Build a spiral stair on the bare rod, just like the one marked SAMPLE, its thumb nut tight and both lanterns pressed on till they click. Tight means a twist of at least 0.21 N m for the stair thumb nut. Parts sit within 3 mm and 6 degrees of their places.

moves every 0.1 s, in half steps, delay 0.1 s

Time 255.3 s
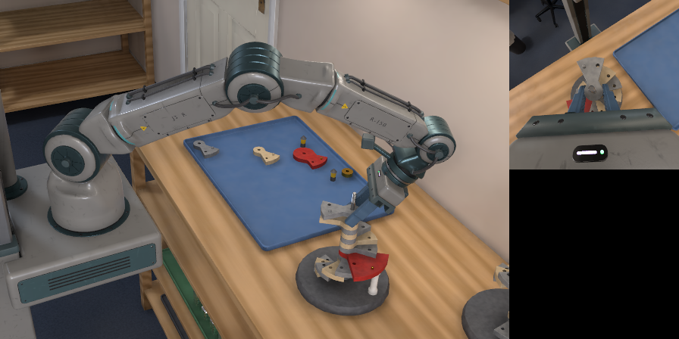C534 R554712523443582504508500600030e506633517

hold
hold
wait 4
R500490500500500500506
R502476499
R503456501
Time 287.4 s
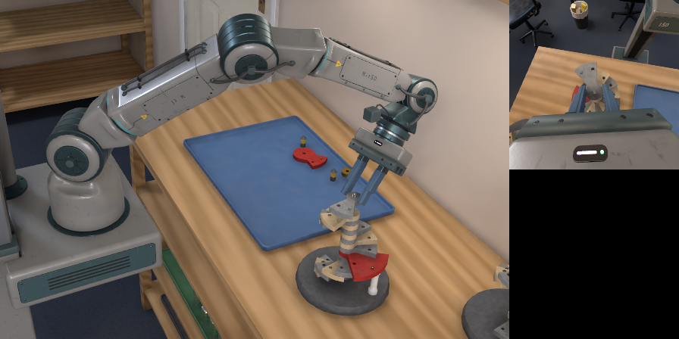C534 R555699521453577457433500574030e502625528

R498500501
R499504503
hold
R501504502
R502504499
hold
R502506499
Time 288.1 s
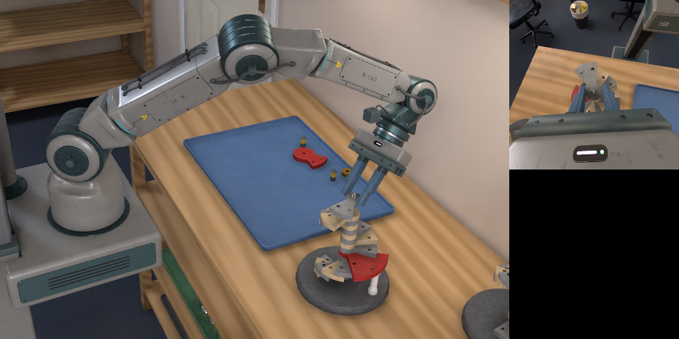C534 R555700522452577457433500574030e503626529

hold
R503506501
R501508502
hold
R500508500
R500510500
R499510498
hold
R501510497
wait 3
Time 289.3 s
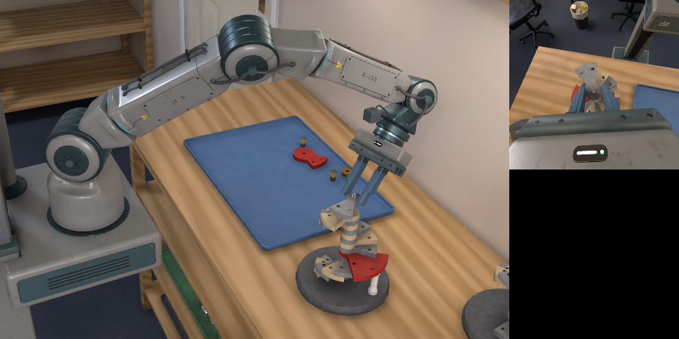C534 R555700522452576456433500574030e503626529

R502508499
R501506497
hold
hold
hold
R502506499
hold
R502508499
R500508500
hold
hold
R499508498
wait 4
R502508499
hold
hold
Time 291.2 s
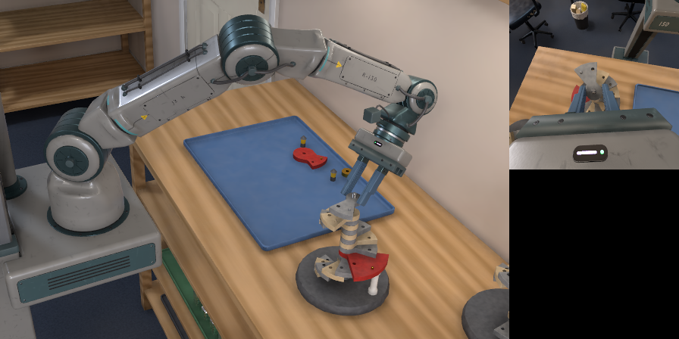C534 R555700522452576457433500574030e503626529

hold
R501508497
hold
hold
hold
R500506496
hold
R500504496
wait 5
R499506498
hold
hold
R499508498497500502500
R500502500495500503500
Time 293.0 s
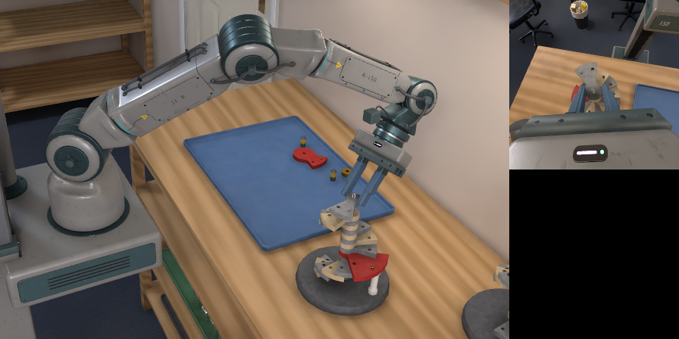C534 R555701522453577457433500574030e503626529

R500500500495500503500
R499498498497500502500
R499500498
R499500498498500501500
hold
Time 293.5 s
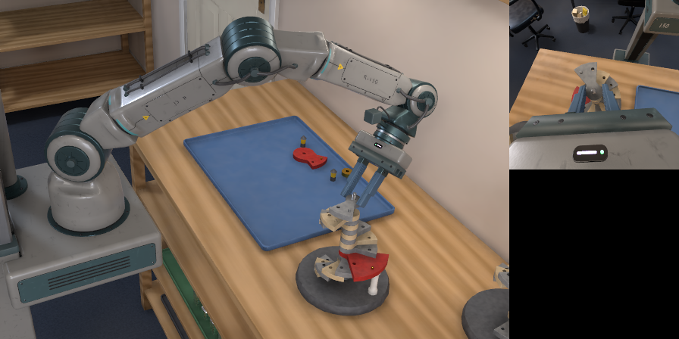C534 R555701522451574454433501574030e503627530

hold
R499502498502500499500e498500489
R499502498503500498500
R499502498505502497500
hold
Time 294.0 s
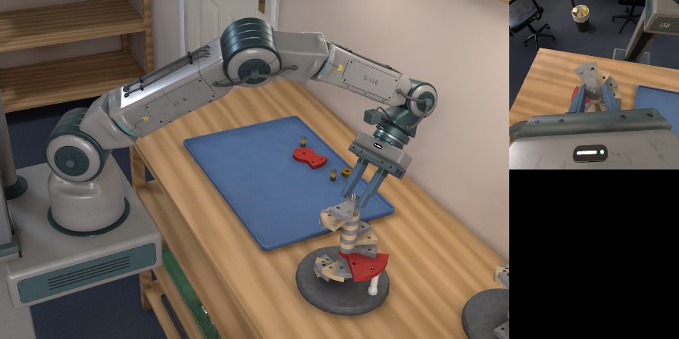C534 R555701522452575455433501574030e503627529

R500502500502500499500
hold
hold
hold
R500502500
R500506500
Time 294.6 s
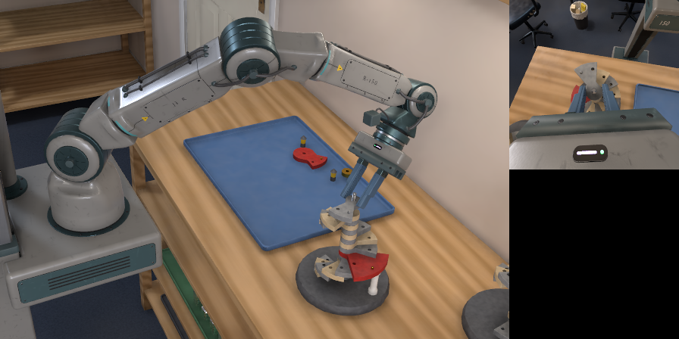C534 R555702521452576457433500574030e503627528

R500510500
R500512500
R500512500
R500508500
R500504500
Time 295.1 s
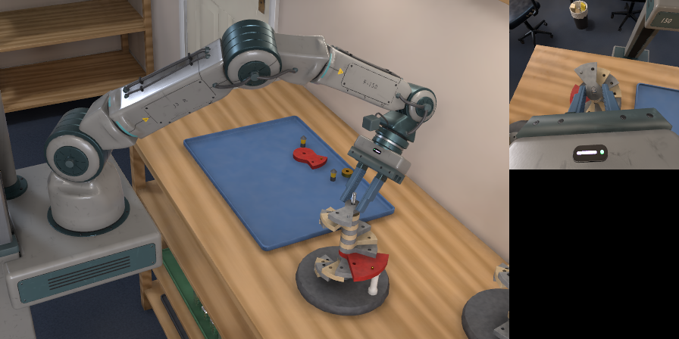C534 R555704521452576457433500574030e504628528

R500502500
hold
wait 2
R500502500
hold
R500504500
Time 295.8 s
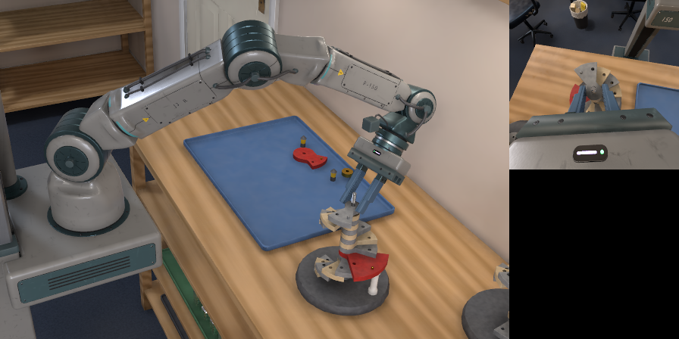C534 R555705522452576457433500574030e504628528

R500506500
R500506500
R500506500
hold
R500504500
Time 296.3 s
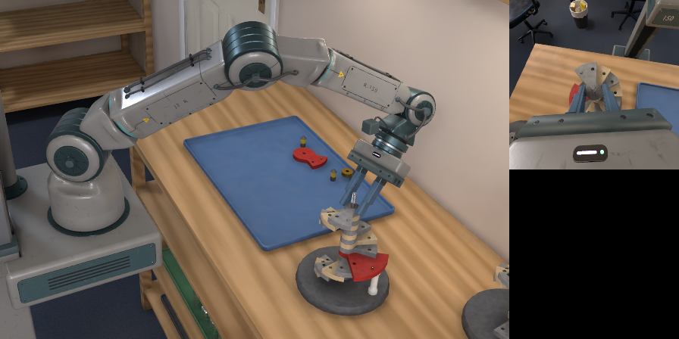C534 R555706522452576457433500574030e504628528

hold
hold
R500502500502500499500
hold
hold
R499500498500500500514
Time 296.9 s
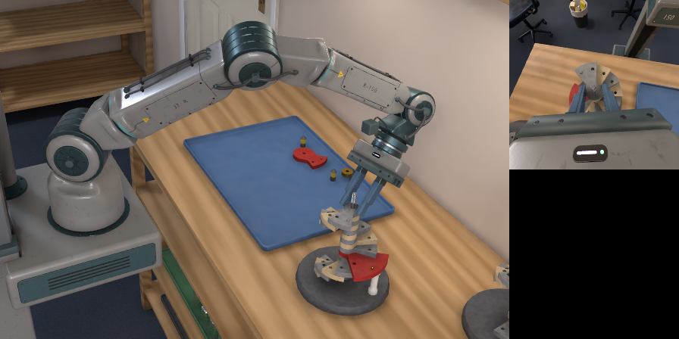C534 R555706522453577457433500574030e504628528

R499500498500500500512
hold
R500496500
R501492502
R501490502
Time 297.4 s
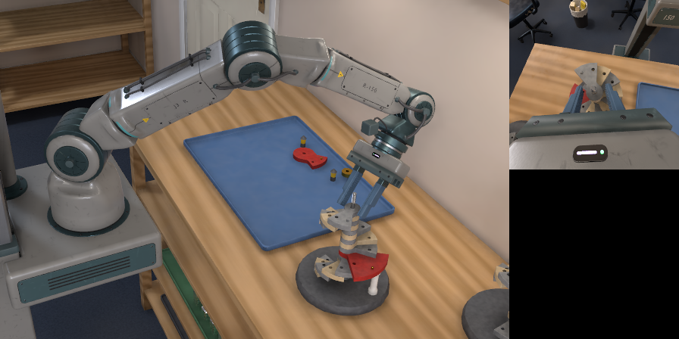C534 R555706521452577457433500574042e504628528

R500488500
R500488500
R500490500
hold
hold
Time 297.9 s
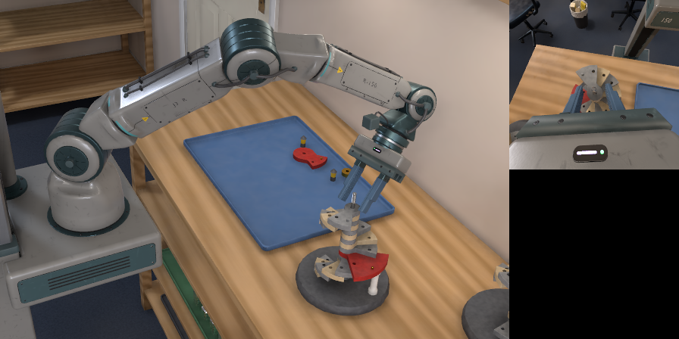C534 R555703521453577457433500574042e503627528

hold
R506478506
R513454515500500500505
R515442538500492500500
R510446559502484499500
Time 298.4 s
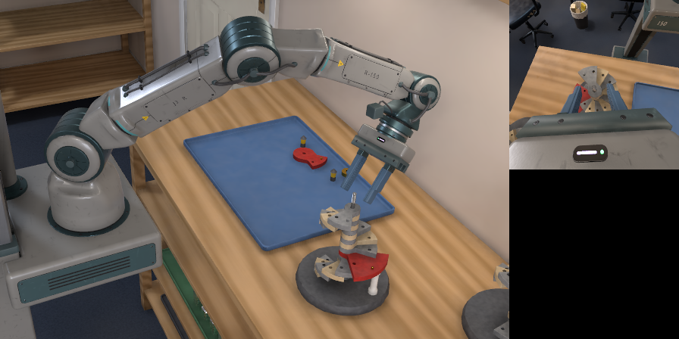C534 R557697524453577457433500574047e503627529

R501466573502474499500
R493490580503468498506
R490504587503466498500
R491504588503466498504e488488535
R490504591503466498500
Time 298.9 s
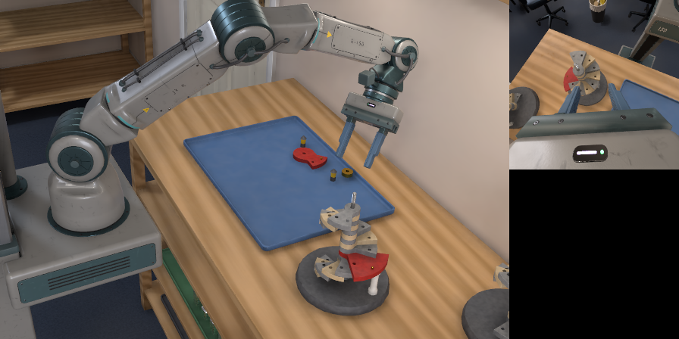C534 R557692545467579448416500554057e500622539

R488504592504466500503
R484508592504466500500
R484514592503464498503
R487520590503464498500
R489526589502466499500
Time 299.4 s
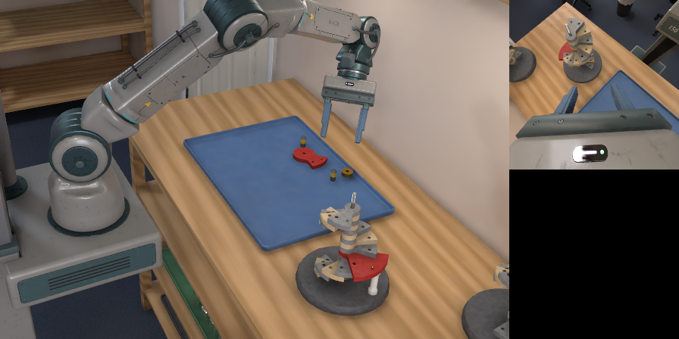C534 R553694569486581443403500523063e496620550

R487532590502466499500
R487534590502466499504e501518541
R487538590503466501500
R491542588503466501500
R488544588502466499500
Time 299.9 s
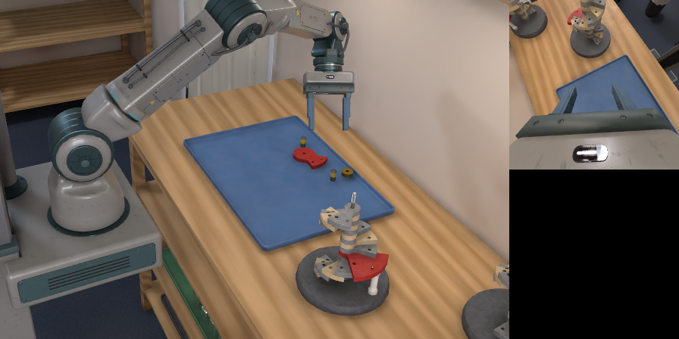C534 R550703594504582442400499492067e496624562

R487546586502468499500
R489552585502468499500
R490558584502470499500
R490558584500470500500
R489558582500468500500e498550549
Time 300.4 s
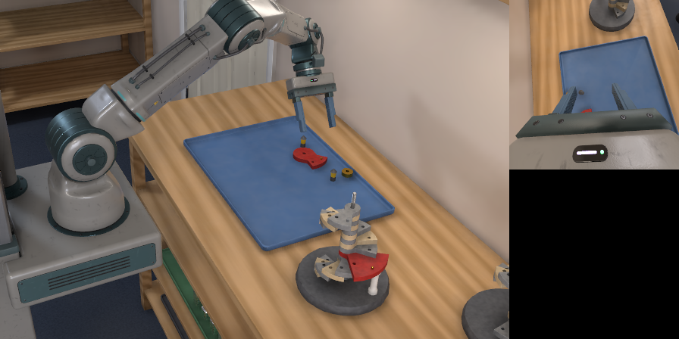C534 R548717617521582447407500463067e495633576

R490558584502468499500
R491556581502470499500
R489552578500472500500
R489550569500474500500
R493550543502482499500
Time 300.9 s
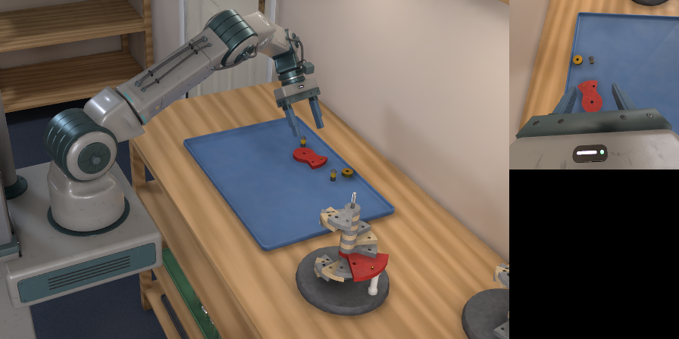C534 R545732639534582454420499439067e493647590

R499546519
R502534503
R500520500500498500500
R500510500
R502506499
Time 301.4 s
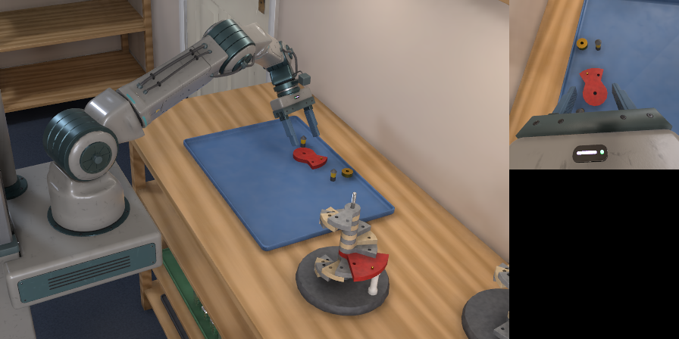C534 R544741643538582457424500434067e491655595

R502504499
R500502500
hold
R500500500
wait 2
R502512499504496502500
